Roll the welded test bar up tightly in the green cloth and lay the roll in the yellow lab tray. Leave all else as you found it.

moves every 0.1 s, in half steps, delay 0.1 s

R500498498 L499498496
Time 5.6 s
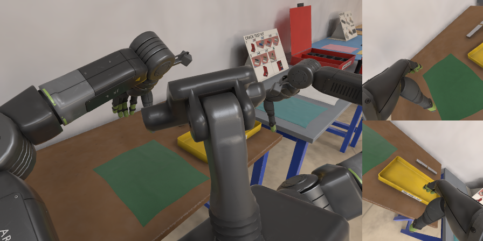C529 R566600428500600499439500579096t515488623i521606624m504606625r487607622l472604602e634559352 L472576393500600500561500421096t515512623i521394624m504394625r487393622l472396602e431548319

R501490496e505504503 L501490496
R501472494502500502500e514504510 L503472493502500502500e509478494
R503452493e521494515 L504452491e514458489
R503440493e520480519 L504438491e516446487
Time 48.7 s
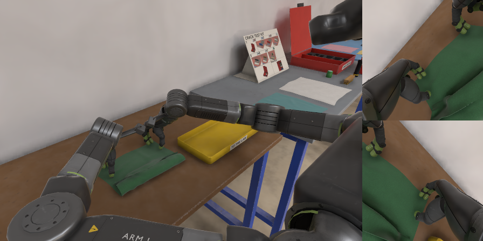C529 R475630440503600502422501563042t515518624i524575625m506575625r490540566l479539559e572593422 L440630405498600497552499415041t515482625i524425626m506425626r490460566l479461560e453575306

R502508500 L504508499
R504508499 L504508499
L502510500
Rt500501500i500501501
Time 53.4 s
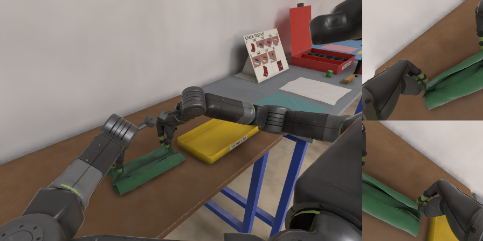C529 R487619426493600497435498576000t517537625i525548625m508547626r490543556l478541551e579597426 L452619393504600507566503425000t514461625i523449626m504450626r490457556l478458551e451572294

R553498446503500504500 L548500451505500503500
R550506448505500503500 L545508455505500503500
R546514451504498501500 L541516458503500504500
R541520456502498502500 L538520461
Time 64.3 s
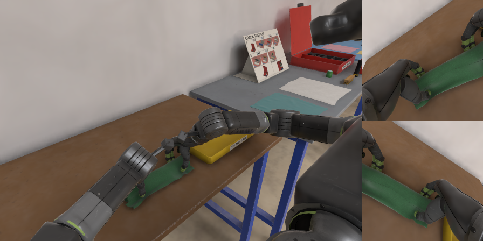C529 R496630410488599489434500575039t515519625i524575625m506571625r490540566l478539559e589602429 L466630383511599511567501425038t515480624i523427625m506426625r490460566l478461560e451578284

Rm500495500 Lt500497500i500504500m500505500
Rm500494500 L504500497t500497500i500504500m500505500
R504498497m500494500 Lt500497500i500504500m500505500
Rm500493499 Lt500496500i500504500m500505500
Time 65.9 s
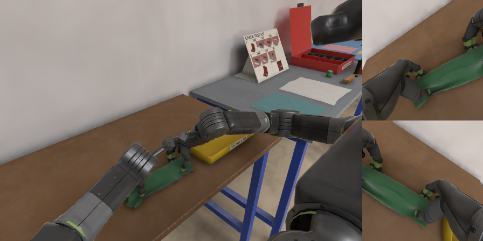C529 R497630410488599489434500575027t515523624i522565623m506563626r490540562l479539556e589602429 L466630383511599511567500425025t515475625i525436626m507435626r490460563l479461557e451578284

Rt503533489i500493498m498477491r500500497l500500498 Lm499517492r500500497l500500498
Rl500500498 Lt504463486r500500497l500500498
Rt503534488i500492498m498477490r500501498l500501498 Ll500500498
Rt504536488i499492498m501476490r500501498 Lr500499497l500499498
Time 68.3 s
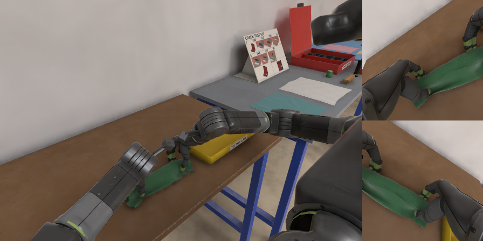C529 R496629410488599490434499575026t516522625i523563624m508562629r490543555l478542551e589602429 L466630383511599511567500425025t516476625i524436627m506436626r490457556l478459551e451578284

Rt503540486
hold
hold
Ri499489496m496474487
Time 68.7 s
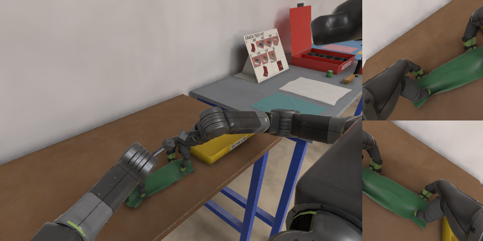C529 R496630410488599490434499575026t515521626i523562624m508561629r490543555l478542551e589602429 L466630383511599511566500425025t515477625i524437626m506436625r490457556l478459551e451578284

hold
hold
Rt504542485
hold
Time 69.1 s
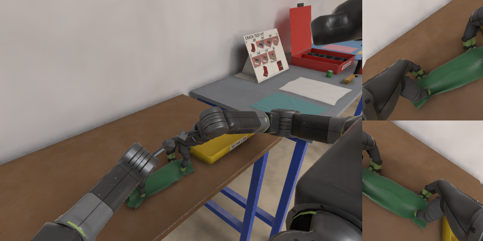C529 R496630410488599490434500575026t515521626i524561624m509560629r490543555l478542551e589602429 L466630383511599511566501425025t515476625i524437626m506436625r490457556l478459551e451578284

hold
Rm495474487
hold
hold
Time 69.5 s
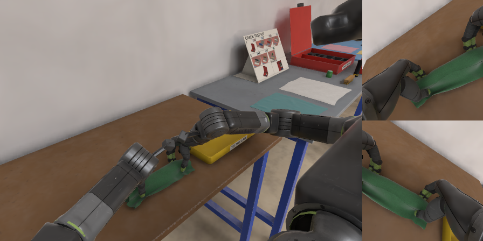C529 R496630410488599490434499575026t515521626i524562624m509561629r490543555l478542551e589602429 L466630383511599511566500425025t515477625i524437626m506437625r490457556l478459551e451578284

hold
hold
hold
hold
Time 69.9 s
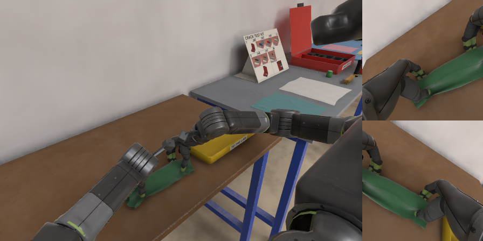C529 R496629410488599490434499575026t515521626i524562624m509561629r490543555l478542551e589602429 L466630383511599511566500425025t515477625i524437626m506437625r490457556l478459551e451578284

hold
hold
hold
hold
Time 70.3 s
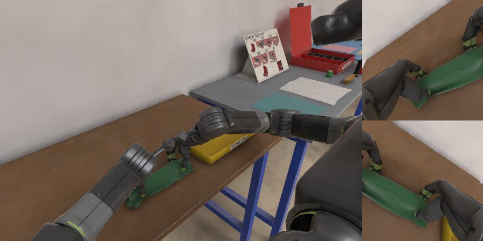C529 R496629410488599490434499575026t515521626i524562624m509561629r490543555l478542551e589602429 L466630383511599510566500425025t515477625i524437626m506437625r490457556l478459551e451578284

hold
hold
hold
hold
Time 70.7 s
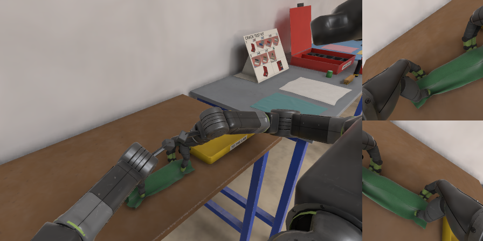C529 R496629410488599490434499575026t515521626i524562624m509560629r490543555l478542551e589602429 L466630383511599510566500425025t515477625i524437626m506437625r490457556l478459551e451578284

hold
hold
R504498499 L502494500
R502492500 L502488500
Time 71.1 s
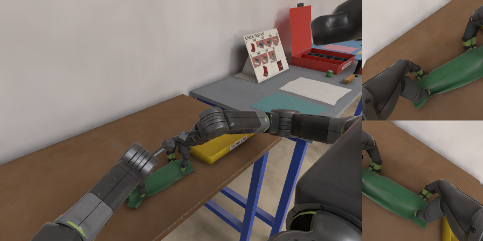C529 R496629410488599490434499575026t515521626i524562624m509560629r490543555l478542551e589602429 L466630383511599510566500425025t515477625i524438626m506437625r490457556l478459551e451578284

R502484500 L502480500
R502474500m496473486 L502472500t504462486i497519493
R504468499 L502468500m499518492
R504468499i498489496 L504468499
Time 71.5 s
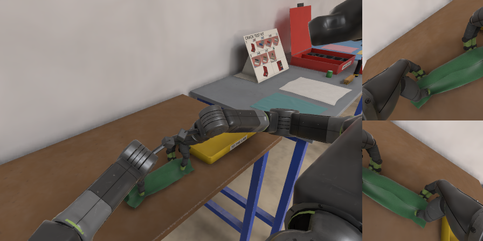C529 R496628410488599489434500575025t515522626i524562624m508562630r490543555l478542551e588601429 L466628383512599510567500425024t515475625i524436627m506437626r490457556l478459551e451577284

R502476500 L502476502t504463486
hold
R502492500 L502492500
hold
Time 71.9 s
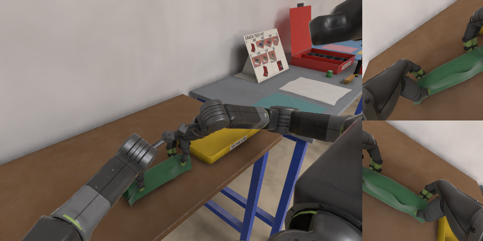C529 R497624410488599489434500575025t515523626i524562624m507562630r490543555l478542551e588599429 L466625383512599510567500425024t514475625i524436627m506437626r490457556l478459551e451576284

hold
hold
hold
R502468502507502507500 L502466500507500507500
R502438502517502513500e498472511 L502436500517500515500
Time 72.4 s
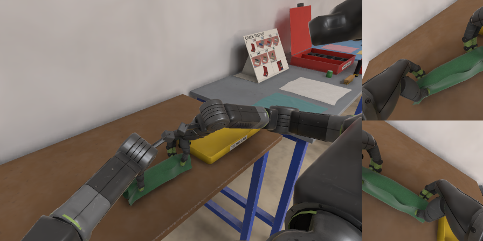C529 R496624410488599489434500575025t514523626i524562624m507562630r490543555l478542551e588599429 L466624383512599510567500425024t514475625i524436627m506437626r490457556l478459551e451576284

R502406502524500520500e496458513 L502404500524500522500
R505400503527500524500e500458514 L507400503527500524500
R518410523527500524500e522466518 L518408521527500524500
R536432544524500520500e551478523 L536432544524500520500
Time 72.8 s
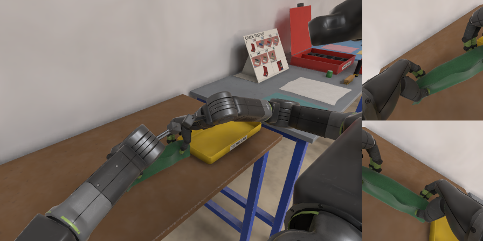C529 R496609411476597503435481574025t514523626i524562624m507562630r490543555l478542551e587592431 L466609383499597524565519427024t514475625i524436627m506437626r490457556l478459551e451572280

R555462571517500515500e586494527 L555462569517500517500
R570484585512500512500e610502525 L568486583515500514500
R575500590512500510500e624508521 L575500588512500512500
R575500592512500512500e628506512 L575500588512498510500
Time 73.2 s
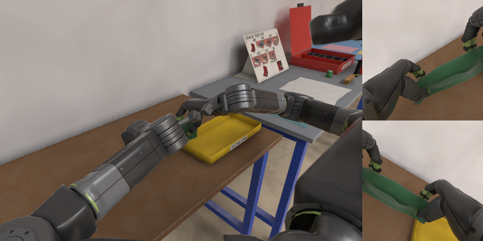C529 R505600423465592516438464570025t515522626i524561624m507562630r490543555l478542551e602590436 L474600396488592537562536430024t514475625i524437627m506437626r490457556l478459551e451571295

R575498590512500510500e626502502 L574496586512498510500
R575498590510500510500e623496492 L574496586512500510500
R573498591510500510500e619490485 L570496587512500512500
R573502589512500510500t504539486i498490497m498472486e612488478 L568500587512498512500e557500604
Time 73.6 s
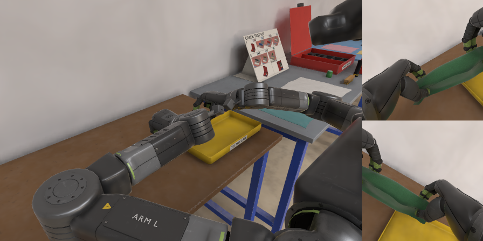C529 R521600444457587524441453566024t515522626i524561624m507562630r490543555l478542551e633590436 L491601417481587545559547434023t515475625i524437627m506437626r490457556l478459551e460574324

R571498591512500510500e603484473 L569500589512498510500e565480600
R571498591512500510500t503534489i499493498m498475488r500500501e592482471 L569500589512500510500e571464593
R571496591512500512500t502530491i499495498m499477489r500499501l501500501e582480469 L568498587512500510500i497520493e583450589
R570498587512502512500t502525493i499497499m498479490r500499502l501499502e572480469 L568498585512500512500e590464583
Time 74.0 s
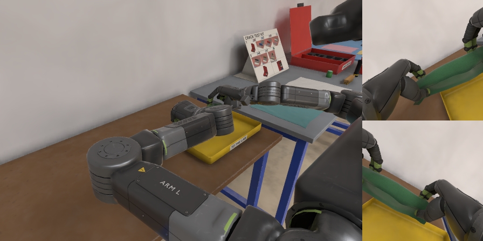C529 R533601461452583529443445562024t515522626i523561624m507562630r490543556l478542551e649587432 L503601433475583550556555438023t514475625i524437626m506437626r490457556l478459551e471570339

R565506582510500510500t501527493i499497499r500499502 L565504582512500512500e588498574
R556516573510500508500t501529492i499496499m495478490r500499502l500499502 L558516573512500510500t504462486e584510562
R535530549 L533534547i497520492e562510542
R514536522503500504500i500497499 L511538518e537506524
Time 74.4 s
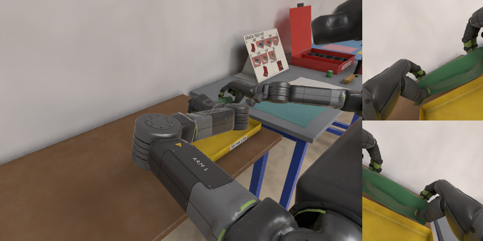C529 R546603478446577535447437557025t515522626i523560624m506561630r490542558l479541553e661584426 L516603451469577556552563443023t515476625i524437627m506437626r490457556l478459551e488567354

R500524500t501527493m495480491 L498528498e512506508
Rt501529493m494479491 Le505502503
Rt501530492 Lt504461485
R501496496t501531491i499497499m494478490
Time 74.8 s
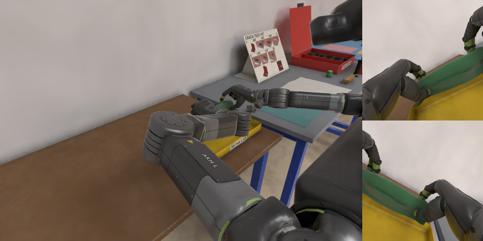C529 R548608482445575536448436556025t516521626i524559624m511561630r490542559l478540554e662586425 L518609454468575558552564444023t515477625i525438626m506438626r490457556l478459551e492568356

Rt502532491i499496499
Rt502534490m493477489
Rt502535490i499495499 Li496519493
Rt502536489m493476488r500501499l500501499
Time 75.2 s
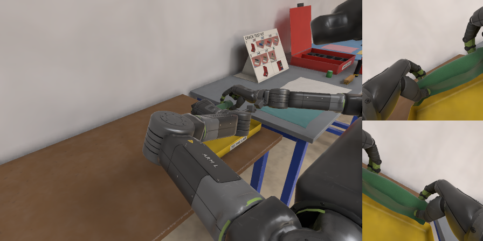C529 R548609482445575536449436557024t516521626i523559624m512560630r490542559l478540554e661586425 L518609454469576557552564444023t515477625i525438626m506438626r490457556l478459551e492568356

R499492494t502537488i499494498 L497494494
R497492494t502538488m493475488
Rt503539487i499493497m495474487 L497494494
Rt503540486m495473486r500500499l501500499
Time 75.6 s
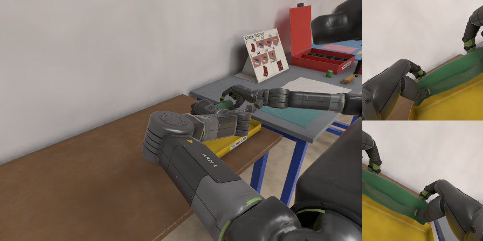C529 R547608481445575536448435556024t515521626i523558624m510561630r490543558l478541553e661586425 L517609454469576557552564444023t515477625i524438626m506438626r490457556l478459551e491568356

Rt504541486i498493498
Rt505541485i498493497m497472485
Rt505542484i498492497r499500499
Rm497471485
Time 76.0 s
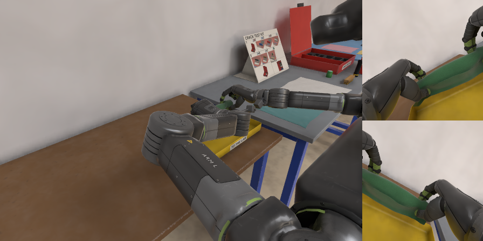C529 R547608481445575536448436556023t514522626i523558623m508561631r490542557l479541552e661586425 L517609453469576557552564444023t515476625i524438626m506438626r490457556l478459551e491568356

Rr500501499l500501499
Rt504542484r500501499
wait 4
R505514493498500498500 L503514491500500498500
R506534491495500495500 L504536489497500496500
R510550488492502491500 L508552486493500493500
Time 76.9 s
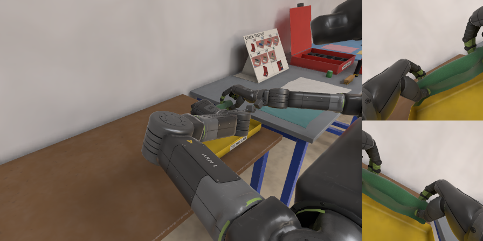C529 R547609481445576536448436556023t514522626i522558623m508562631r490543556l478542551e661586425 L517610453469576557552564443023t515476625i524438626m506438626r490457556l478459551e491568356

R510550486488502488500 L508552486488500490500e502542502
R513544483481502483500 L511544484481500483500e498546498
R513530483476500478500 L511532484476500478500e493544493
R514516485473500474500 L511518484473500476500e495534495
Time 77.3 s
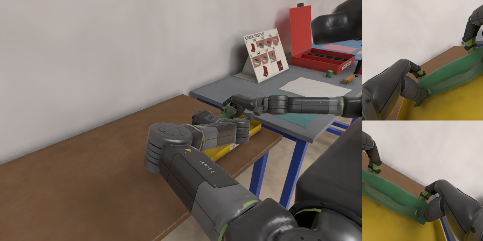C529 R550620479452583529444445562023t514522626i522558623m508562631r490543556l478542551e661587425 L520621451475583550557555438023t515476625i524438626m506438626r490457556l478459551e491576356

R510510486473500474500 L508512486473500476500e497522496
R508510488473500474500 L506508487473498474500
R508508490473500472500 L506508489473500474500
R507508493471500473500 L506506491473500476500m499517492
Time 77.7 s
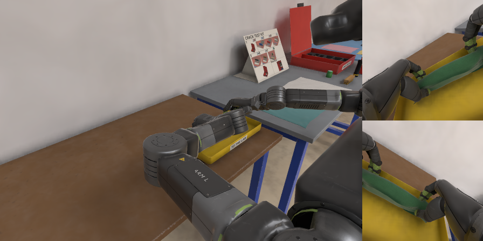C529 R552625476469594511436471571023t515523626i522558623m508562631r490543556l478542551e657583428 L522626448492595531565528430023t515476625i524438627m506438626r490457556l478459551e490580355

R505506493473500474500 L504504491475500476500e507490505
R505508493475500476500 L503504491478500478500e507490507
R505508493478500480500 L503506493480500481500
L503506495488500488500
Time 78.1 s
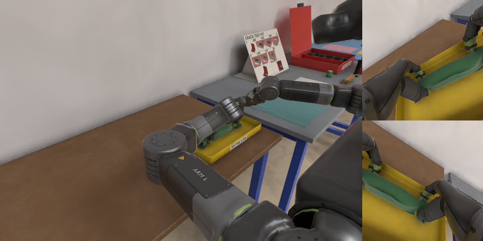C529 R553626474482598495433491573023t515523626i522558623m508562631r490543556l478542551e653582431 L524627446506598516568508427023t515476625i524437627m506437626r490457556l478459551e490579355

R504510497493502493500
hold
hold
R503512495t504541485m497474488 L501508496t504464488i497519493
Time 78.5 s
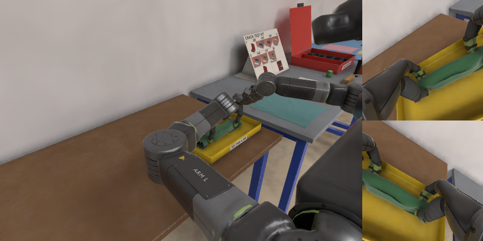C529 R554626474487599490433499574023t515523626i522558623m508562631r490543556l478542551e650582432 L524627446511599511568501426023t514476625i524437627m506437626r490457556l478459551e491579355

R505510493t502527493i500503501m498485492r500499502l500499501 L503508493t502476493i499508497m500506496r500501502l500501501
R506510491t500498500i501523504m500515499r500499503l501498505 L504506491t501504500i501485500m501483500r500501504l501501503
R508508490t500477499i502532503m500532496r500498508l501497506 L506504489t501524500i502471500m501468500r500503507l501502507
R508504488500500498500t500471498i501529501m499529495r500499505l501498507 L508502488498500500500t500530499i500473500m500469500r500502508l500501505
R508494486t500474498i500520498m499519496l500499504 L510494486i499477498l500501503
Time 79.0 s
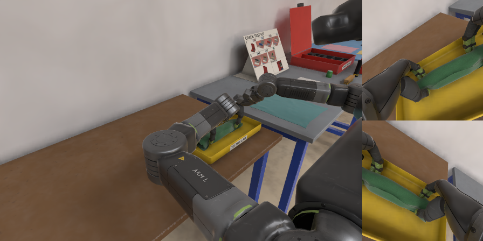C529 R555627473488599489433500574041t515521626i524577627m508574629r490542560l479540555e651582432 L525628445512599511568500426040t515480625i525425627m506423626r490459560l479460554e490579355

R507494484t500490499m499509498r500500502 L510492486t500510498i498490498r500500502l500500502
R508494488i500504499r500500502l500500501 L508494488r500500501
R505494493i500501500 L505496493t500499500r500500501
Rr500500502 L503496495l500500502
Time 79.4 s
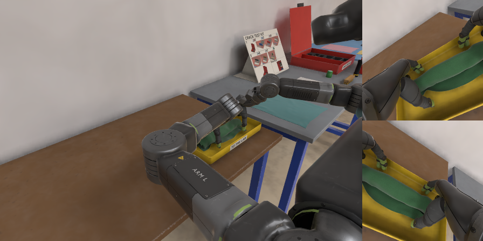C529 R557627471488599489433500574085t515496624i524596625m507596626r490541564l478539559e653581431 L527628443511599511568500427085t515503624i524403625m506403625r490460565l478461558e490579355

R499496496r500499501 L501496496
Rr500499501
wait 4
R502498498
hold
